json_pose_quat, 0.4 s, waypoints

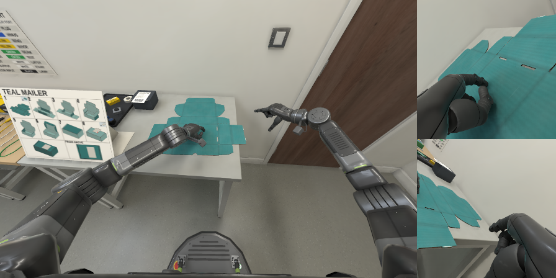R 626 -267 930, 37 37 -85, 60 60 53, 72, tips 15 -12 123, 15 106 124, 6 44 75, -10 40 67, -21 39 59. L 566 64 847, 21 -8 -97, -92 33 -23, 0, tips 33 -78 95, 29 -110 122, 6 -40 64, -10 -38 59, -22 -37 55. Base. Camera 92 0 1383, 67 1 -75, 1 -100 0
{"right": {"position": [0.626, -0.267, 0.930], "rotation": [0.105, 0.368, 0.888, 0.254], "gripper": 0.072, "thumb": [0.015, -0.012, 0.123], "index": [0.015, 0.106, 0.124], "middle": [0.006, 0.044, 0.075], "ring": [-0.010, 0.040, 0.067], "little": [-0.021, 0.039, 0.059]}, "left": {"position": [0.566, 0.064, 0.847], "rotation": [0.065, -0.569, 0.814, -0.093], "gripper": 0.000, "thumb": [0.033, -0.078, 0.095], "index": [0.029, -0.110, 0.122], "middle": [0.006, -0.040, 0.064], "ring": [-0.010, -0.038, 0.059], "little": [-0.022, -0.037, 0.055]}, "base": [0.000, 0.000, 0.000]}

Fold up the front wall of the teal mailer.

{"right": {"position": [0.625, -0.266, 0.930], "index": [0.016, 0.106, 0.124], "ring": [-0.010, 0.040, 0.066]}, "left": {"position": [0.564, 0.064, 0.844], "rotation": [0.064, -0.570, 0.814, -0.092], "index": [0.028, -0.110, 0.121], "ring": [-0.010, -0.038, 0.058]}}
